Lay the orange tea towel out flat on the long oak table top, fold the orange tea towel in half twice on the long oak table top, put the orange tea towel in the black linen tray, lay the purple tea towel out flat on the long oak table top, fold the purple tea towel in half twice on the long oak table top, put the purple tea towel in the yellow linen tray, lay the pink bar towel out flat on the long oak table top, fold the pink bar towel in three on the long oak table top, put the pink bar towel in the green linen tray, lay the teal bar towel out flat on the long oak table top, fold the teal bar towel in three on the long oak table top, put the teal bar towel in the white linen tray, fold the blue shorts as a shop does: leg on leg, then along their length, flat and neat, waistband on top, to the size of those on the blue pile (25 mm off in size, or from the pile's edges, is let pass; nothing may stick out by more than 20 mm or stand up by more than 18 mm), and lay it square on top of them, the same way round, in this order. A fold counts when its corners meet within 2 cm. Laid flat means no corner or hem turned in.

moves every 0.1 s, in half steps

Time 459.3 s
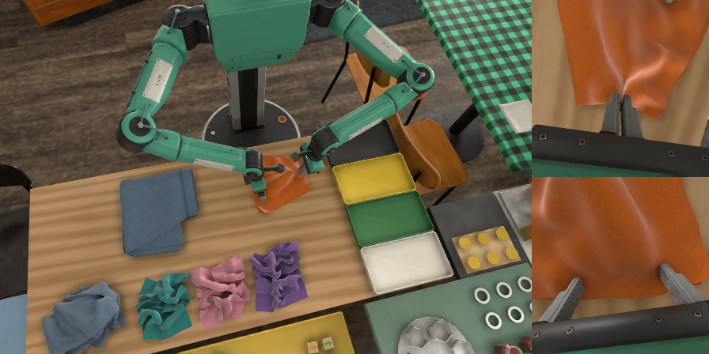C566 R507824379513599503523500403109e417726382 L545813391475597494477500597004e636742443

R498504500500500500500
hold
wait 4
R498490500500502500500
R498480500500506500500
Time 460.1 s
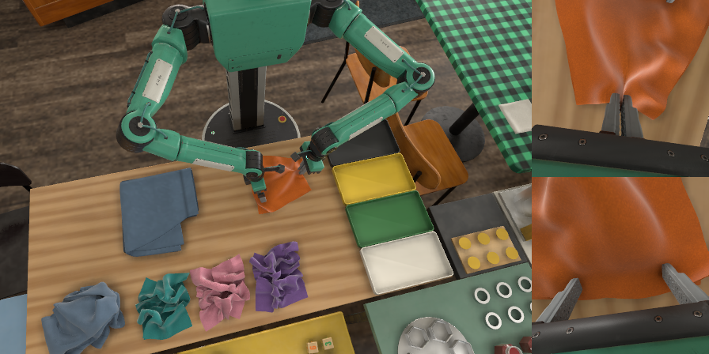C566 R507823379513599503523500403109e416726382 L545813391475597494477500597004e636742443

R500482500
hold
hold
hold
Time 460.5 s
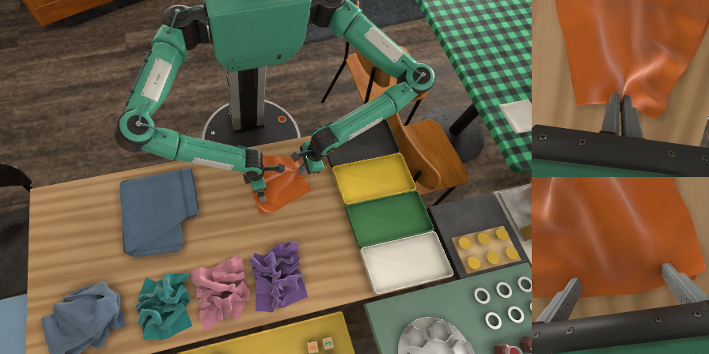C566 R507821379514599503520500402109e416725382 L545813391475597494477500597004e636742443

R497500514500500500493
R494500523
R494500520
R497498508500500500493
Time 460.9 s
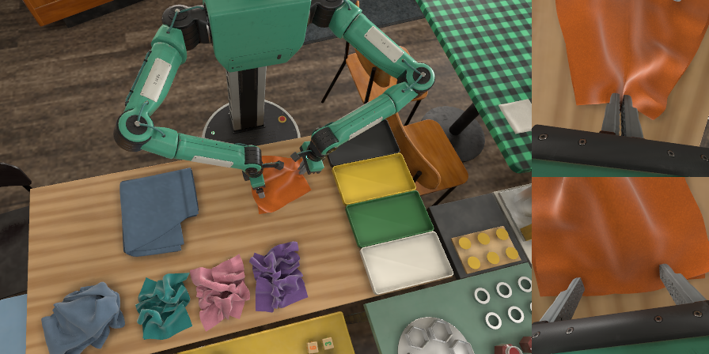C566 R506822382514599503520500402095e415725382 L545813391475597494477500597004e636742443

hold
R500498502500500500492
hold
hold
hold
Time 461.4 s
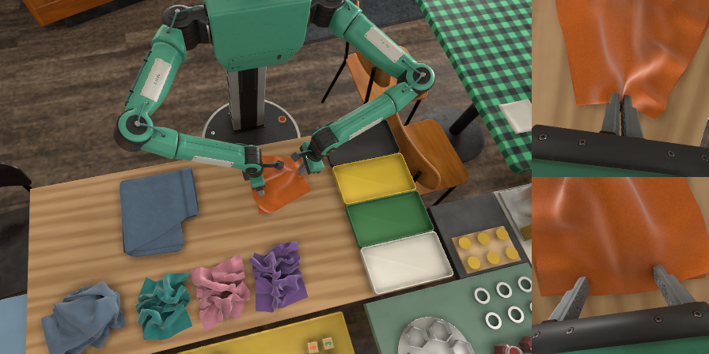C566 R506821382514599503520500402087e415725382 L545813391475597494477500597004e636742443

R498506504
R498514504
R498518504
R498516502e508506497
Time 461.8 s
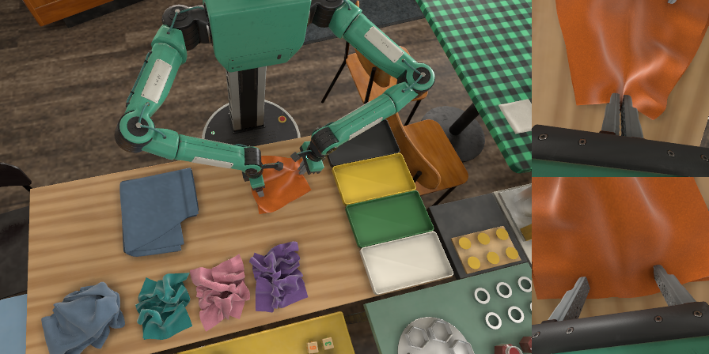C566 R506824382514599503520500402087e415727382 L545813391475597494477500597004e636742443

Le498502498
R498510502e508506499
Re502510500
hold
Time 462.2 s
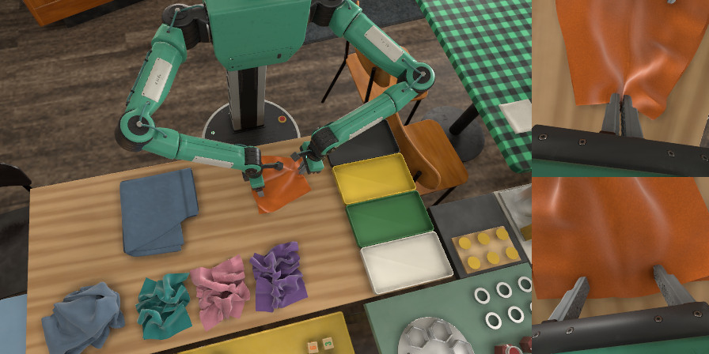C566 R506824382514599503520500402087e416726382 L545813391475597494477500597004e636741443

R498510502
hold
hold
hold
R498510502500500500496
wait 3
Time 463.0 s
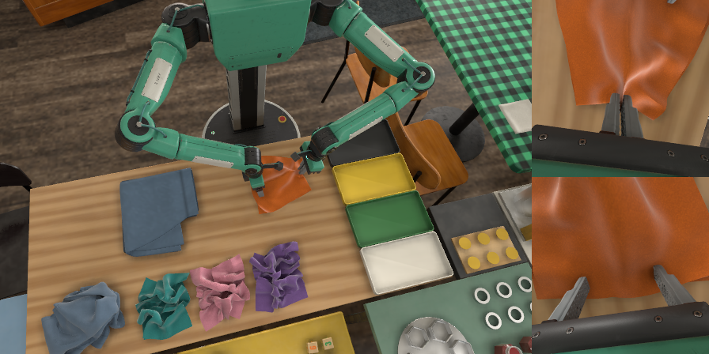C566 R506824382514599503521500402087e416726382 L545813391475597494477500597004e636741443

hold
hold
R498510502500500500496
hold
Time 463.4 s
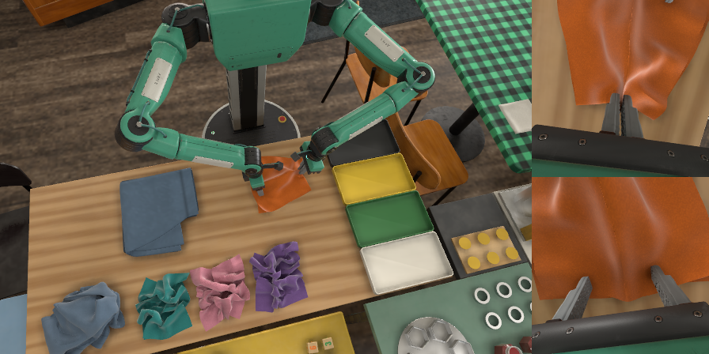C566 R506824382514599503521500402080e416726382 L545813391475597494477500597004e636741443

R498510502500500500496
hold
R498510502500500500496
hold
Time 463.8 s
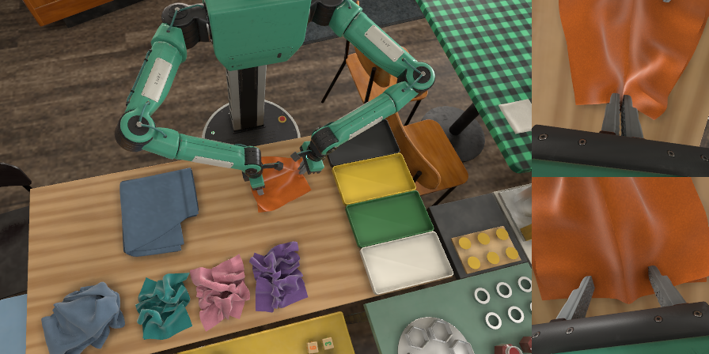C566 R506824382514599503521500402074e416726382 L545813391475597494477500597004e636741443

R498510502500500500496
hold
R498510502500500500496
hold
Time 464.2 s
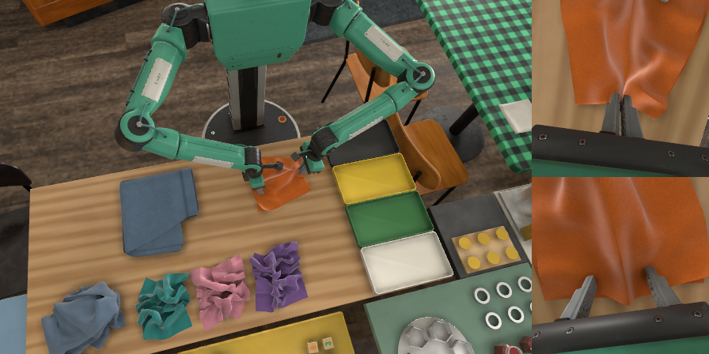C566 R506824382514599503521500402067e416726382 L545813391475597494477500597004e636741443

R498510502500500500496
hold
R498510502500500500496
hold
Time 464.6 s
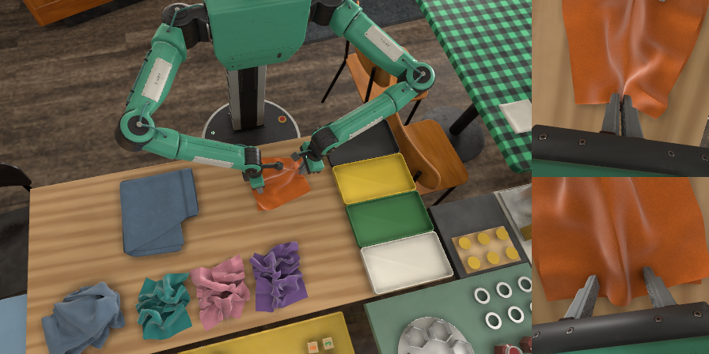C566 R506824382514599503521500402060e416726382 L545813391475597494477500597004e636741443

R498510502500500500496
hold
R498510502500500500496
hold
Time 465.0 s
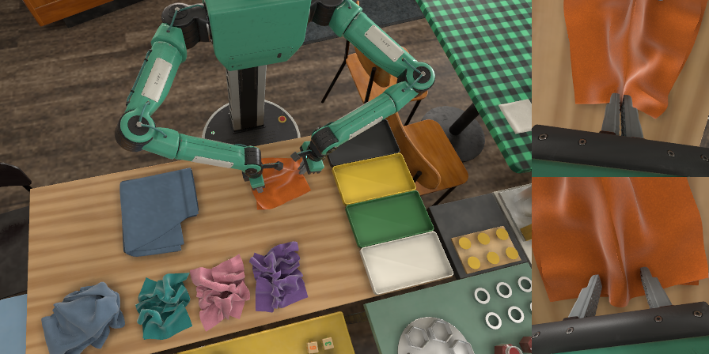C566 R506824382514599503521500402053e416726382 L545813391475597494477500597004e636741443

R498510502500500500496
hold
R498510502500500500496
hold
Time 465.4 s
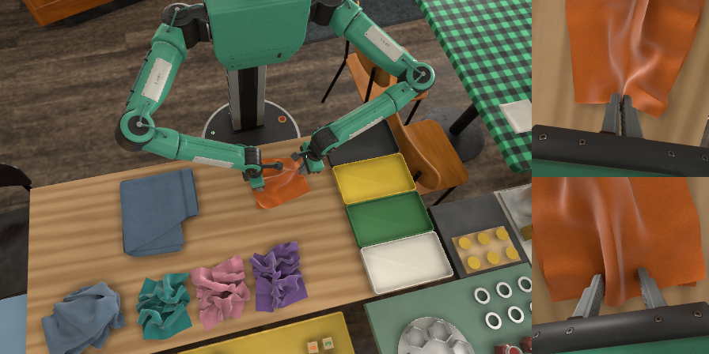C566 R506824382513599503521500402046e416726382 L545813391475597494477500597004e636741443

R498510502500500500497
hold
hold
hold
R498510502500500500496
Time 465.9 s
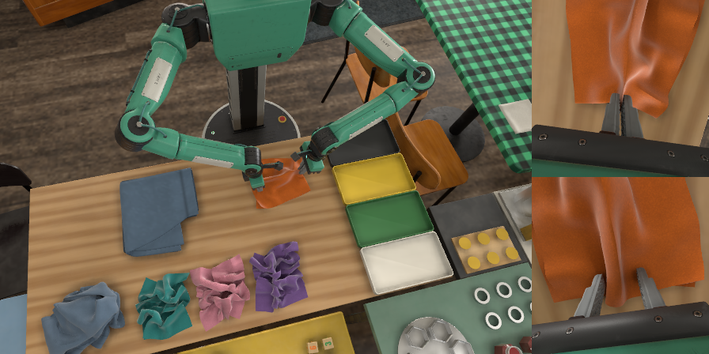C566 R506824382513599503521500402043e416726382 L545813391475597494477500597004e636741443

hold
R498510502500500500496
hold
R498510502500500500496
